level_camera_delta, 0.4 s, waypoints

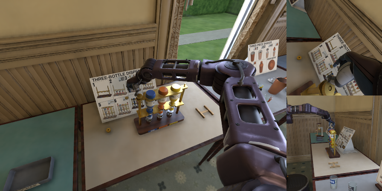R -51 434 481, 0 100 0, -73 0 68, 15, tips 13 24 103, 13 66 105, 5 37 62, -8 34 55, -18 33 50. Base. Head -23 43. Camera 707, 0 68 73, 100 0 0

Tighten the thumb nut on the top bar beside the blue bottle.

R507501508500500500514t495485501i500500500m500500500r500500500l500500499 B500500500
